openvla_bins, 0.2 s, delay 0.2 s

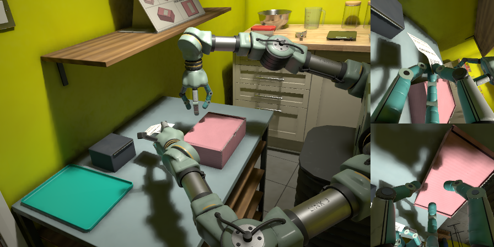R 42 -58 1065, 8 87 48, 84 20 -51, 50, tips 0 -33 147, 28 16 147, -28 16 146. L -69 31 946, -25 -25 94, -13 -95 -29, 0, tips 0 7 146, 6 -2 145, -5 -3 146. Base. Camera 1413, -8 -88 -48

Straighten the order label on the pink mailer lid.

128 128 128 128 128 128 90 128 128 128 128 128 128 128 128 128 128 128 128 128 128 128 31 128 128 128 128 128 128 128 128 128 128 128 128
